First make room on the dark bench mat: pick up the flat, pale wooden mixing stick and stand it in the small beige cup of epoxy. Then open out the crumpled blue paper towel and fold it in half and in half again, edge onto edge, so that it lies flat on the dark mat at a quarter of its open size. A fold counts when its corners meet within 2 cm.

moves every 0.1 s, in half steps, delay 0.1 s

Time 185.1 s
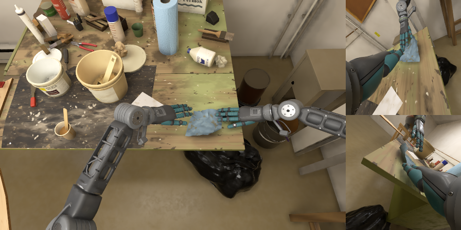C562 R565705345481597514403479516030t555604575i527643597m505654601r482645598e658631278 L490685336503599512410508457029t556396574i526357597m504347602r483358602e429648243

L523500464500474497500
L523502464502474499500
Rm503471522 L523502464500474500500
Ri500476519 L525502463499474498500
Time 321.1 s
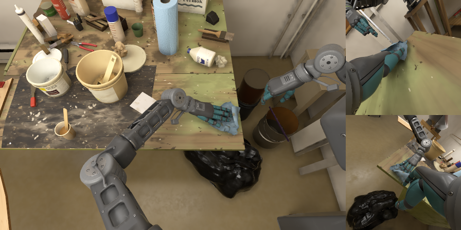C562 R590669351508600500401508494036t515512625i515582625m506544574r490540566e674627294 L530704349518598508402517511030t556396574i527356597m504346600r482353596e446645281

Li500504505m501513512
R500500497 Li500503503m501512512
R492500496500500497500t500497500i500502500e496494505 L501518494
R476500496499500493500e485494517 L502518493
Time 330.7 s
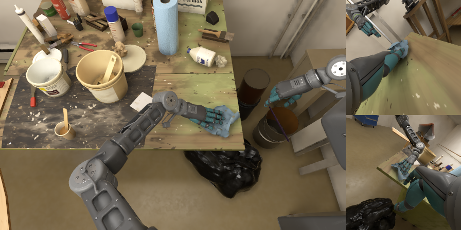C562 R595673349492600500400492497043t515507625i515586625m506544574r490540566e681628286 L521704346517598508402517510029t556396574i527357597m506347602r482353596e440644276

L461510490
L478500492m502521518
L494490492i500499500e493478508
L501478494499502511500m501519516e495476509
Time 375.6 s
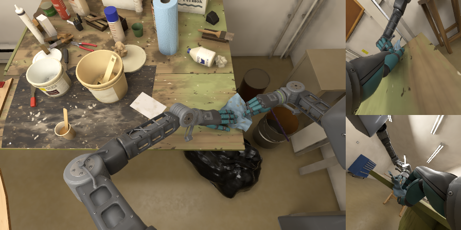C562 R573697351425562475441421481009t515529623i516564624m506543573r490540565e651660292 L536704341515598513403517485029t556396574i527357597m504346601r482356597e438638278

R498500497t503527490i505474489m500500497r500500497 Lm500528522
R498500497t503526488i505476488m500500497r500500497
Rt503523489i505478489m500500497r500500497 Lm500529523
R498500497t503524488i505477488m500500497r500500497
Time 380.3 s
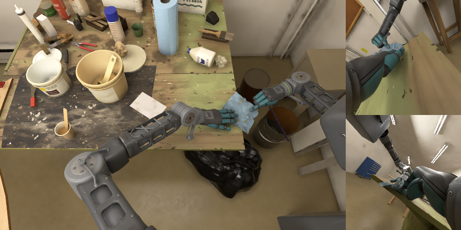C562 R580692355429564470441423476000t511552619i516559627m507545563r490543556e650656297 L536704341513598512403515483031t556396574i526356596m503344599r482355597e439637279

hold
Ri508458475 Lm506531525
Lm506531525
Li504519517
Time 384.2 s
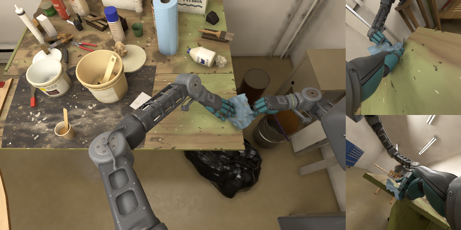C562 R577692348426567493433426495000t508558616i520534617m506546562r490543556e667659279 L534699356501599510402499520029t556396574i527356597m507348603r482354597e454633292

hold
Lr501501501
hold
L493512501
L497504500r500501501
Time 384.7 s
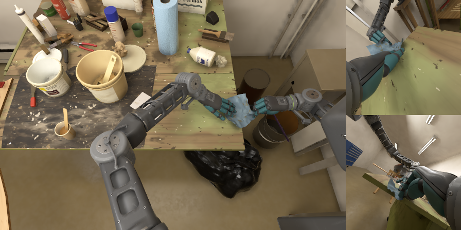C562 R577692348426567494433426496000t508558616i520534617m506546563r490543556e667659278 L534699357500599510402498521029t556396574i527356597m503347602r483355597e455633293

L502494499
L504484499499496508500m497515514
L503474498498496504500m498513511
R503500500 L494462495499494498500m500508507r500499500
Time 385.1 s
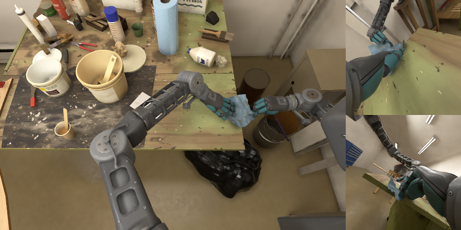C562 R577692348426567494433426496000t508558616i520534617m506546563r490543556e667659278 L535696356498599510402496520025t556396574i527356597m501355611r483356598e455632293

L487456487498490494500m501504503e465478484
L480462475498486491500m503493495
L478472462499480493500m503489491
L475480451501476494500m503490491
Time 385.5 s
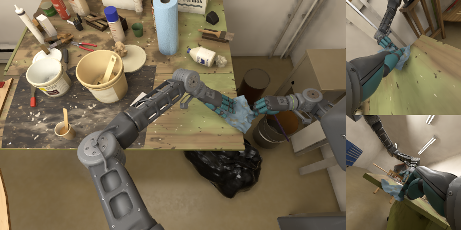C562 R577691348426567494433426496000t509558616i520534616m506546563r490543556e667659278 L532688353502600509401500513024t556396574i527356597m502357613r483355598e449629291

L474484447499474496500m501494493
L472486448499474496500m501495494
L475488451501476494500
L478490456501478494500
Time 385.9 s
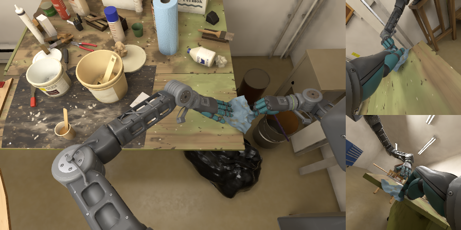C562 R577692348426567494433426496000t509558616i520534616m506546563r490543556e667659278 L527685343503600510400503495029t556396574i527356597m504348603r483355598e437627281

L485492468499484496500
L493496485
hold
hold
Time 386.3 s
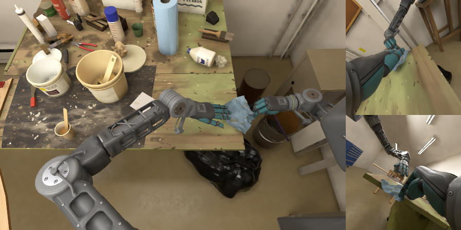C562 R577692348426567494433426496000t509558615i520534616m506546563r490543556e667659278 L524684337504599510401506485029t556396574i527356597m505347602r483355598e430625274

L500500500
hold
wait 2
R495498504502496499500 L502502499
R488498507502492499500 L503502498500498500500
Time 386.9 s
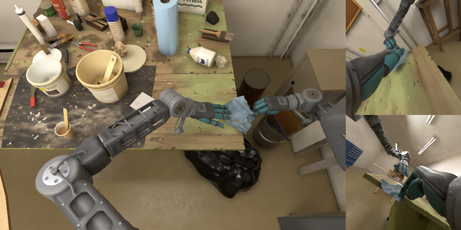C562 R577692348426567494433426495000t509558615i520534616m506546563r490543556e667659278 L524684337504599510401506486029t556396574i527356597m505347602r483355598e430625274

R481496512500486497500 L503504498
R480498513500484497500 L503504498
R478494514500482497500 L505504496500498500500
R477496513500482497500i503488491 L508502497500498497500e497492500
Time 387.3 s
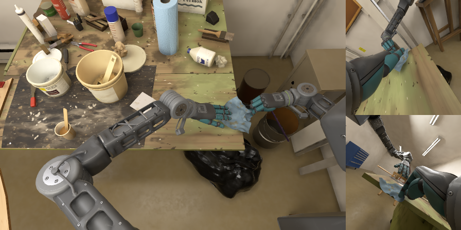C562 R573691350428568486433427488000t509558616i520533616m506546563r490543556e661659286 L525684336504599510401505484029t556396574i527356597m505347602r483355598e431626274

R477496516502482496500 L506504495500498497500e501496502
R477496516502484496500 L505504496
R478496514502484496500 L506504495500498500500
R482496509500486497500 L508506497
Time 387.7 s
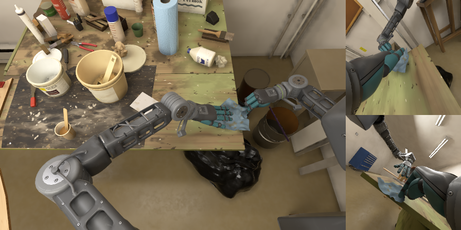C562 R569690353431570479433428480000t509558615i520533616m506546563r490543556e655658292 L526685336505599510402507483029t556396574i527356597m505347602r483355598e431625274

R488498507500490497500 L512516499502498499500
L514528499
L519536498500500497500
L520538500
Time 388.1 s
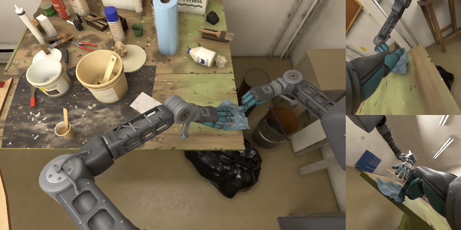C562 R567690354434571476434429476000t509558615i520533616m506546563r490543556e650657296 L528689335505599510402507482029t556396574i527356597m505347602r483355598e431627275

L518538501500500497500
Rt509515492 L514536502
L510534500500500497500
L503530500
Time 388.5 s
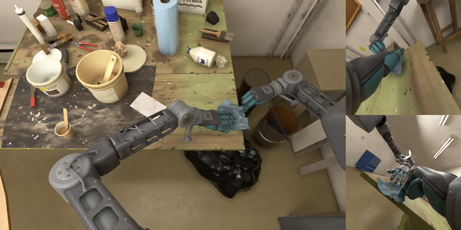C562 R567690354434571476433429476000t509558616i520533616m506547563r490543556e650657296 L532697335507599510402509482029t556396574i527356597m505347602r483355598e434631277

L497530500500500497500
L492528499
L488530497
L485530497
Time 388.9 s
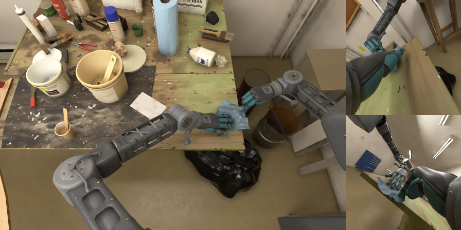C562 R567690354434571476433429476000t509558616i520533616m506547563r490543556e650657296 L531702335509599510402510482029t556396574i527356597m505346602r483355598e435634276

L485532497e496502495
L482536496i500502502m500504505r499500500e498502497
L481538495m500506508e500506497
L481538492i500506507m499509511r499503502
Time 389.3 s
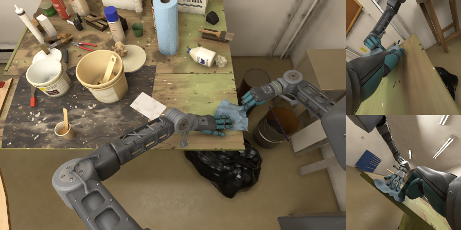C562 R567690354434571476433429476000t508558616i520533616m506547563r490543556e650657296 L530705336512598512403514483035t556396574i527351589m505340593r483352594e434635274

R499500498 L482534494i500508510m500511514r499505504
Rt510516490 Lm500513516r499506506
Li501511514m500514518
Li501512515m500516519r500507507
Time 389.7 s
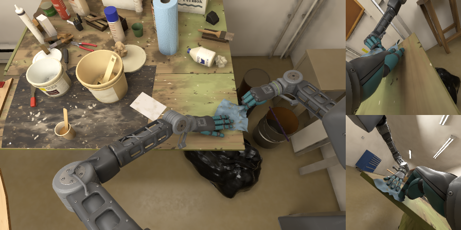C562 R567690354434571476433429476000t508558616i520533616m506547563r490543556e650657296 L530707336515598513403517483036t556396574i526350587m504339591r482352592e433636273

Lt499500500i501513516m500517520r500508508
Li501514516m500516518r500509509
Li501514516m500516518r500506507
Li501515517m500516518r500506507
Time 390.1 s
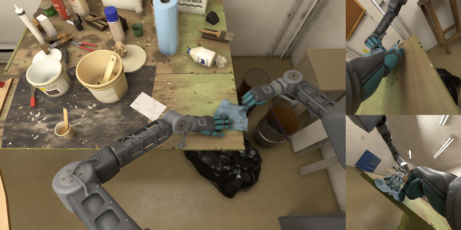C562 R567690354434571476433429476000t508558616i520532615m506547563r490543556e650657296 L530706336516598513403518483035t555396574i527351590m504340594r482354594e433636272

Lt501500500i501516517m500517518r500506507
Rt510515491 Li501517518m500518519r500506507
R501500502500498500500 L481532492m500519520r500506508
R502500506500496500500 L478536492i501518518m500523523
R503500510500494500500 L477540490i501519519m500524524r500505506
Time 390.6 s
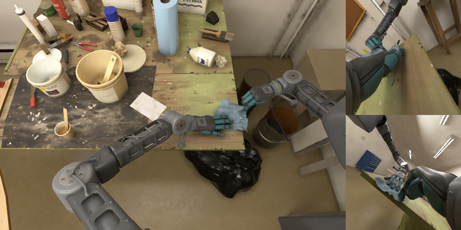C562 R567690354434571475434429475000t509558615i520532615m506547563r490543556e649657296 L530706336516598513403519483034t556396574i527352591m504342595r482354596e433636272

R504500512500494500500 L477542490i501519519m500522522r501506507
R507500512500494500500 L477544490i501520519m500524523
R508498514500494500500t509514492 Li501519518m500526524
R509498515500494500500 Li501520519m500527525
